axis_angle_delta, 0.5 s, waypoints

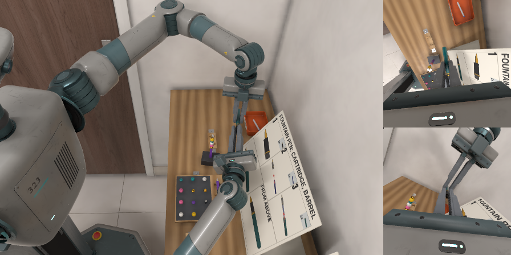R 540 391 228, -4 100 0, 91 4 41, 9. L 539 442 231, 1 0 -100, 100 4 1, 11. Base. Camera 513 -307 978, -13 66 -74, 98 20 1

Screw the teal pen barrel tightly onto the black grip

right position: 0.2 0.0 -0.1; rotation: -0.04 1.00 0.00 49.3; gripper: 0.0
left position: -0.1 -0.1 0.0; rotation: -0.26 0.68 -0.68 0.7; gripper: 0.0
base: 0.0 0.0 -0.1
